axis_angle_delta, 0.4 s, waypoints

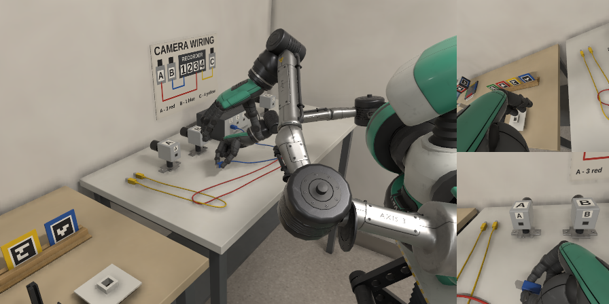R 555 -398 55, 41 52 -75, 77 -64 -2, 3, tips 16 34 124, 16 60 124, 7 44 67, -10 42 59, -22 41 54. L 491 -81 296, 0 0 -100, -100 0 0, 96, tips 15 12 123, 21 -106 124, 4 -106 125, -13 -107 122, -28 -104 102. Base. Camera 435 674 612, 8 -90 -43, -100 -9 0

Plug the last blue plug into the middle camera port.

right position: 0.1 -3.1 1.2; rotation: 0.83 0.15 -0.54 23.1; gripper: 0.0; thumb: 0.1 0.4 -0.1; index: 0.0 -0.3 -0.1; middle: 0.0 0.0 0.0; ring: 0.0 0.0 0.0; little: 0.0 0.0 -0.1
left position: 0.0 0.0 0.0
base: 0.0 0.0 0.0
